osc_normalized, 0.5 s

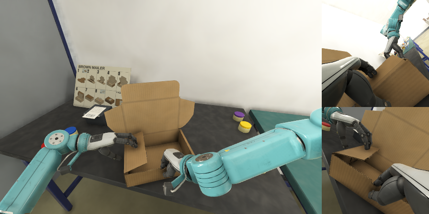R 459 -53 868, 8 27 -96, 98 14 12, 0, tips 15 41 123, 20 53 125, 3 53 125. L 540 87 900, 7 -66 -75, -8 75 -66, 74, tips 15 -3 124, 21 -91 125, 5 -91 125. Base. Head -6 31. Camera 189 -9 1307, 85 -9 -52, -11 -99 0

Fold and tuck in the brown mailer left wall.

[0.002, 0.000, 0.003, 0.000, 0.000, 0.000, 1.00, -0.001, -0.022, 0.013, -0.001, 0.009, 0.008, 0.000, 0.000, 0.000, 0.038, -0.026, -0.041, 0.038, 0.009, 0.007, -0.50, 0.000, -0.009, 0.000, 0.001, 0.007, 0.000, -0.006, 0.003, 0.004, 0.000, 0.000, 0.000, 0.000, 0.000]
